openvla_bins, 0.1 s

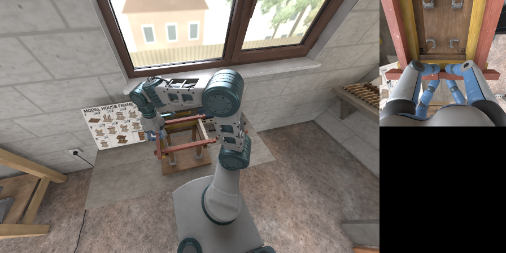R -170 46 665, 0 62 79, -52 67 -53, 27, tips 0 -22 157, 21 0 157, 0 24 157, -24 0 156. Base. Head -14 52. Camera 819, 0 -62 -78

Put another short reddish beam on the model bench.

128 127 127 128 128 128 18 128 128 128 128 128 128 128 128 128 128 128 128 128 128 128 128 128
